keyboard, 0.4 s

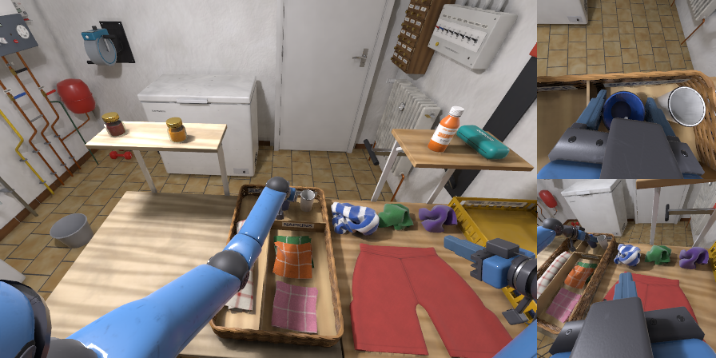R 430 474 313, -26 50 83, 95 0 30, 0. L 73 699 689, 20 78 60, 95 0 -31, 69. Base. Head 13 41. Camera 761, 0 66 75, 100 0 0

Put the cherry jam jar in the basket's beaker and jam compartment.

R> z3 L> a4 r19 s13
